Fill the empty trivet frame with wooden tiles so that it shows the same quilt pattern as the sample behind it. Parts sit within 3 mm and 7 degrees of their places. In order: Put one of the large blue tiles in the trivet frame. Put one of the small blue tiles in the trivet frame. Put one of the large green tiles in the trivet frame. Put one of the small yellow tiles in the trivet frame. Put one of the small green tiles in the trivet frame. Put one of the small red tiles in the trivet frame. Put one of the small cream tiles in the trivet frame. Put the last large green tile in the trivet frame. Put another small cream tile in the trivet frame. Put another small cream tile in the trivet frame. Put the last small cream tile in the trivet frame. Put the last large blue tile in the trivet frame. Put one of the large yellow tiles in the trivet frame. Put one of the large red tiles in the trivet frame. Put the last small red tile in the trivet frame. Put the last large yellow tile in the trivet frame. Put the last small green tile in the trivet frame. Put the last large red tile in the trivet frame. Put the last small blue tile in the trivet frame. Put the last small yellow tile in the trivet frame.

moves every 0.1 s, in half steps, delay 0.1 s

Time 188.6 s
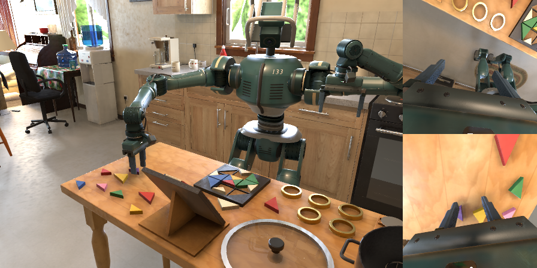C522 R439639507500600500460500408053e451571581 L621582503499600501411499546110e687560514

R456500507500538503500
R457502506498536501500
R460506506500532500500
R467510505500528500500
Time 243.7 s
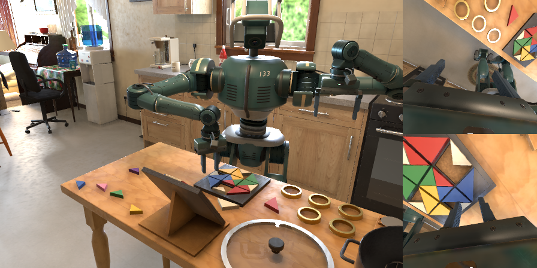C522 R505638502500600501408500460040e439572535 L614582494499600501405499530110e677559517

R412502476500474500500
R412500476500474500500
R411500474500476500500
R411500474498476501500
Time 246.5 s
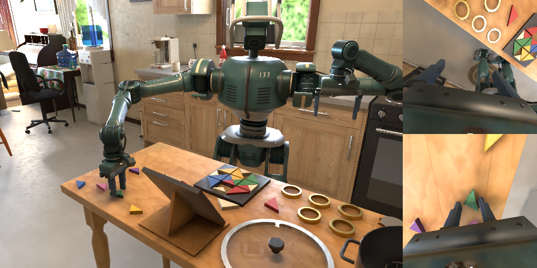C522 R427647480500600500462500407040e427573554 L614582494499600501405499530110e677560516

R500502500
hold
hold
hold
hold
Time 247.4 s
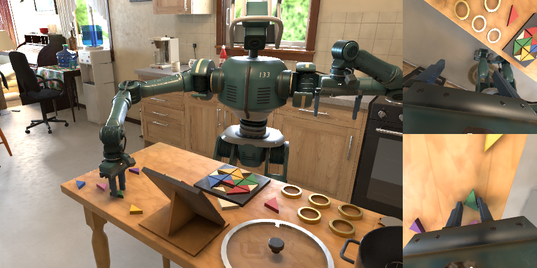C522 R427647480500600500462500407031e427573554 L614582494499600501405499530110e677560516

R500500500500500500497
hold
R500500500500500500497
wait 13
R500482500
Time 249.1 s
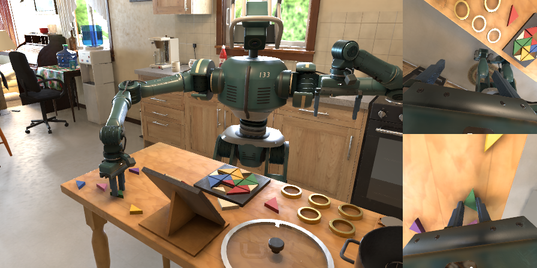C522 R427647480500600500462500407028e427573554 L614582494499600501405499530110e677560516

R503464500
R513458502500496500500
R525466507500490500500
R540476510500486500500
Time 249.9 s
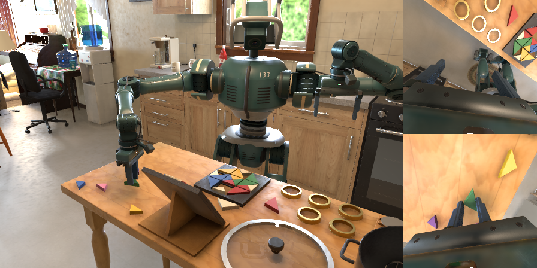C522 R442638484499600499479499402028e426569557 L614582494499600501405499530110e677560516

R588500521502472499500e505494488
R591500522502470499500
R591500522500470500500
R589500523500472500500
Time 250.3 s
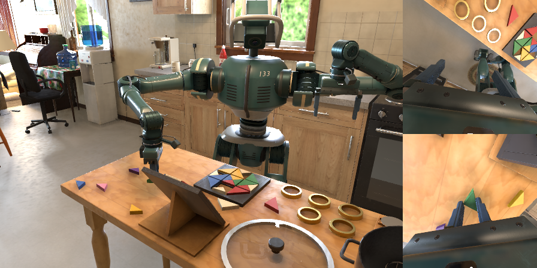C522 R462638488499600499501500400028e426568555 L614582494499600501405499530110e677559517

R586498523500472500500
R585498521502472499500
R585500521502472499500
R588500521500472500500e524498458
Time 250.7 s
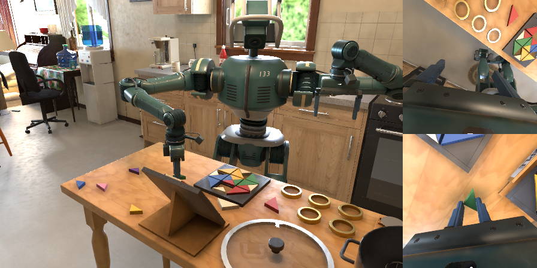C522 R481637493499600500522500402028e429569549 L614582494499600501405499530110e677559517

R589500523500472500500
R588500521502470499500
R587500520502470499500
R584498520500472500500
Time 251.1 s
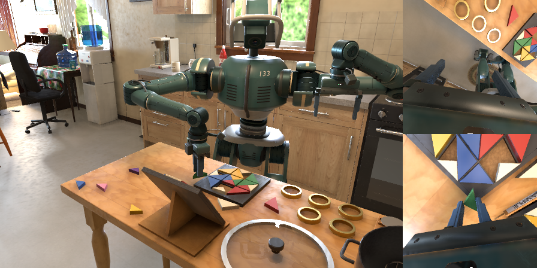C522 R500637497499600500543500410028e436570539 L614582494499600501405499530110e677559517

R586500523500472500500
R586500523500472500500e556500446
R585500521500472500500
R585500521500472500500
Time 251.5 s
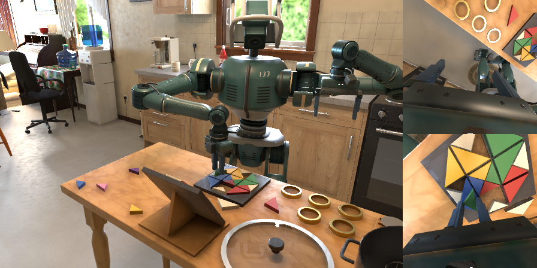C522 R519637502499600499561500421028e446571527 L614582494499600501405499530110e677559517

R585500521500472497500
R577502518500474497500
R567504516500478500500
R550508512500484500500
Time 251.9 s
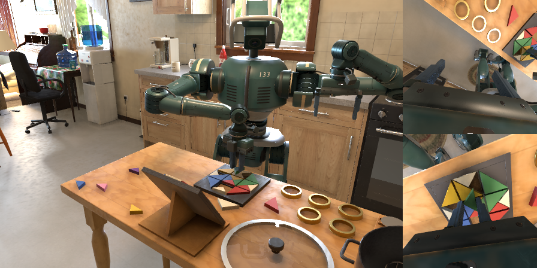C522 R537638506500600499576500435028e460572517 L614582494499600500405499530110e677559516

R533512508500490500500
R517512504
R504512502
R500508500
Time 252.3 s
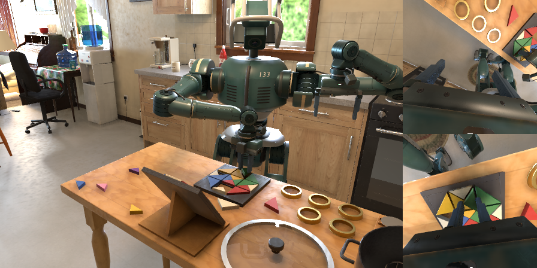C522 R543640508499600499580500440028e468573513 L614582494499600501405499530110e677559516

R500504500
R500502500
hold
hold
hold
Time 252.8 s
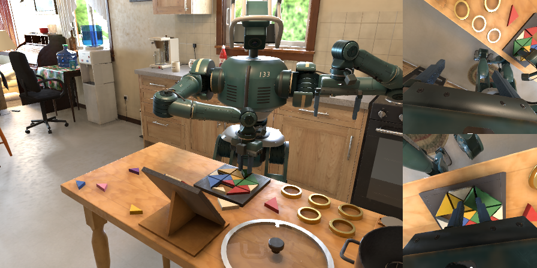C522 R543641508499600499580500440028e468574513 L614582494499600501405499530110e677560516

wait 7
R501502502500498500500
hold
R500506503
R498508501
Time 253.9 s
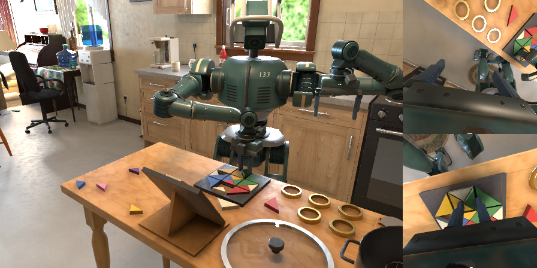C522 R543641508499600499580500440028e468574513 L614582494499600501405499530110e677560516

R500510500
R500510500
R500510500
R500508500
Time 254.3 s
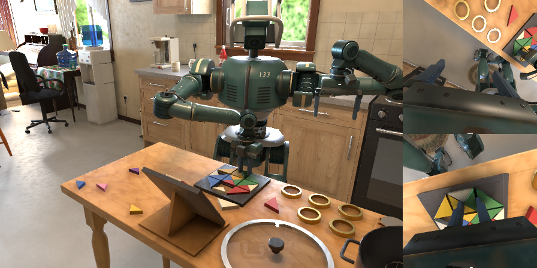C522 R543643508499600499580500440028e468575513 L614582494499600501405499530110e677560516

hold
hold
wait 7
R500500500500498500503
hold
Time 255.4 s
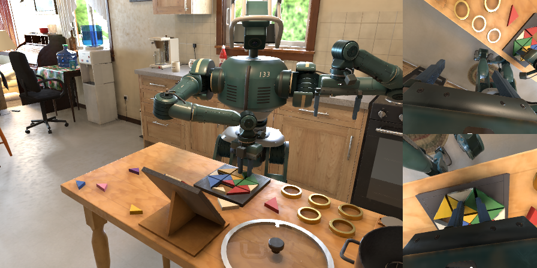C522 R543644508499600499580500440028e468576513 L614582494499600501405499530110e677560516

hold
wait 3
R500498500
R500494500
R499490498
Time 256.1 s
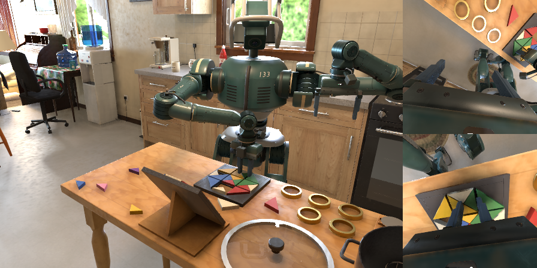C522 R543644508499600499581500441031e468576513 L614582494499600501405499530110e677560516

R499486498
R500486500
R503490500
hold
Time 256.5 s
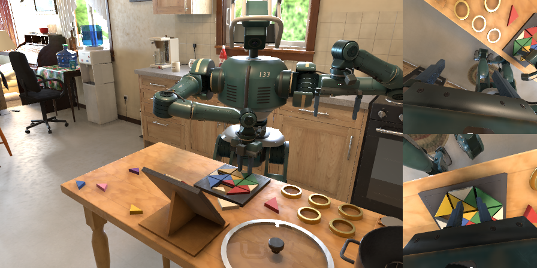C522 R543641508499600499581500441031e468574513 L614582494499600501405499530110e677560516

R500498500
hold
hold
hold
R505492485500496500522
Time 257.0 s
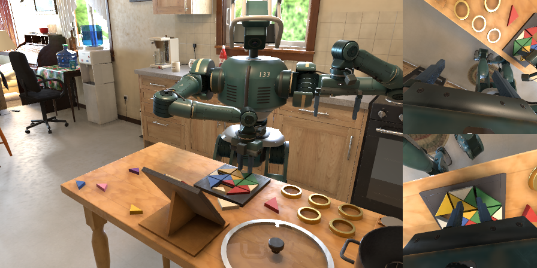C522 R543641508499600499581500441031e468574513 L614582494499600501405499530110e677560516

R512486465500488500500
R524486442500480500500
R530492425500474500500
R532496419500470500500
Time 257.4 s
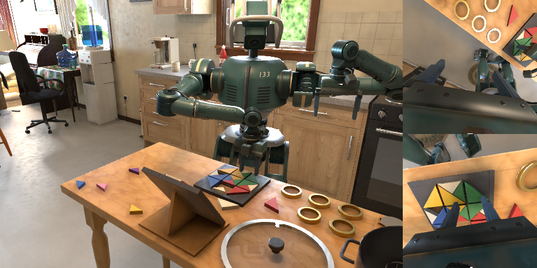C522 R547638499499600499587500450053e471573512 L614582494499600500405499530110e677559516

R531500417499470498500
R530502416499470498500
R531502414499470498500
R531506414500472500500
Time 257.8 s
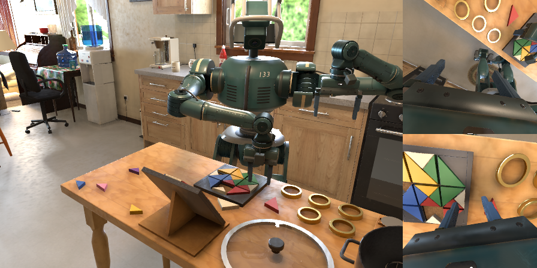C522 R553638481500600500596500471053e482572509 L614582494499600500405499530110e677559516

R528512417500472500500
R521520436497476500500
R516528454497484500500
R509530476
